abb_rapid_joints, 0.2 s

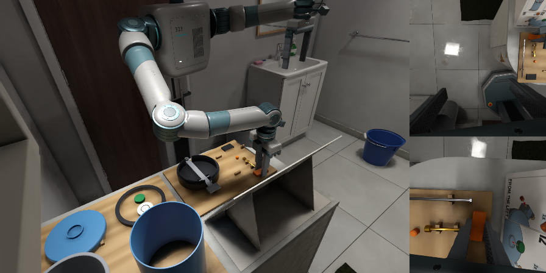R joints 62 18 -82 87 -117 87 -8, 598 -45 26, 0 0 -100, 97 -25 0, 25. L joints 97 53 -78 121 -77 103 -110, 495 270 378, 0 0 -100, 1 -100 0, 128. Torso joints 801. Base. Camera 968 -635 655, -64 53 -56, 66 75 -5
T_ROB_R: MoveAbsJ [61.5,18.4,-82.4,87.0,-117.2,86.7,-8.0], vmax, fine, tool0;
T_ROB_R: g_MoveTo 24.8;
T_ROB_L: MoveAbsJ [97.3,53.4,-78.2,121.5,-77.0,102.7,-109.7], vmax, fine, tool0;
T_ROB_L: g_MoveTo 128.0;
Set_torso [800.8];
Set_base [0.0,0.0,0.0];

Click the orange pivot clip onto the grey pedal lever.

T_ROB_R: MoveAbsJ [61.6,18.4,-82.3,87.2,-117.1,86.9,-7.9], vmax, fine, tool0;
T_ROB_R: g_MoveTo 0.4;
Set_base [0.0,0.1,0.0];
